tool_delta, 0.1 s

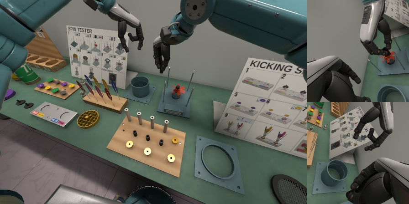R 32 214 373, 0 100 -1, -50 1 87, 6, tips 16 35 124, 21 56 125, 4 55 126. L -84 173 448, 0 100 0, -91 0 -42, 22, tips 15 -21 125, 15 -73 126, 7 -44 74. Base. Head 12 49. Camera 426, 0 76 65, 100 0 0

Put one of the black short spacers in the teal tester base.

R463524498499500504494t500506498i500495498m500497499 L500500500t500500500i500500499m500500500 B500500500
